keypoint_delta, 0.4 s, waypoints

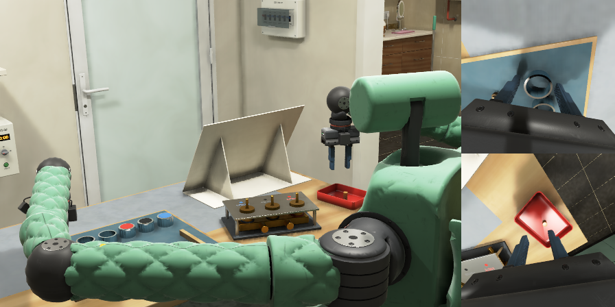R 326 616 1875, 0 100 0, 98 0 19, 40. L -471 711 1525, 1 100 0, -22 0 97, 69. Camera 737, -1 29 96, 100 3 0

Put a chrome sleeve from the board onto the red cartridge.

R500500500 L501502500509500461491500539
